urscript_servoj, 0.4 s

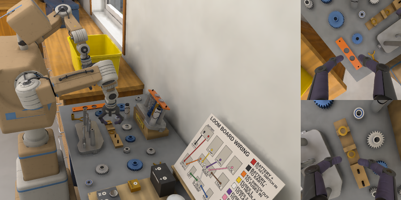R joints 102 -1 -132 90 -37 7 -154, 400 -45 923, 7 20 -98, 92 -40 -1, 37, tips 0 -30 135, 0 23 129. L joints 119 36 -121 127 -59 1 -127, 356 221 1035, 16 -11 -98, -56 -83 0, 38, tips 0 27 146, 0 -27 147. Torso joints 590. Base. Camera 51 -1301 1865, 36 78 -51, 92 -38 7
servoj([1.7877, -0.0159, -2.2970, 1.5669, -0.6435, 0.1284, -2.6876]) # right
rq_move(181) # right
set_thumb([0.000, -0.030, 0.135]) # right
set_index([0.000, 0.023, 0.129]) # right
servoj([2.0757, 0.6313, -2.1058, 2.2171, -1.0356, 0.0228, -2.2107]) # left
rq_move(179) # left
set_thumb([0.000, 0.027, 0.146]) # left
set_index([0.000, -0.027, 0.147]) # left
set_torso([0.590])
set_base([0.000, 0.000, 0.0000])

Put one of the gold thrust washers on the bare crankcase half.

servoj([1.7029, 0.0375, -2.3749, 1.5091, -0.4614, 0.1416, -3.0083]) # right
rq_move(173) # right
set_thumb([0.000, -0.030, 0.130]) # right
set_index([0.000, 0.026, 0.130]) # right
rq_move(178) # left
set_thumb([0.000, 0.028, 0.146]) # left
set_base([0.000, 0.000, 0.0001])
